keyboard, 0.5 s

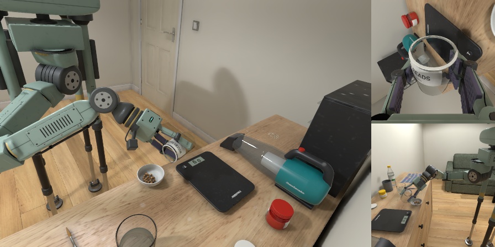R 23 358 469, 86 50 -8, -42 80 43, 57. Camera 482, 5 50 86, 99 -11 0

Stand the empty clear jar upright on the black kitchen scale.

> d42 r2 s4 k18 q3 j9 x17
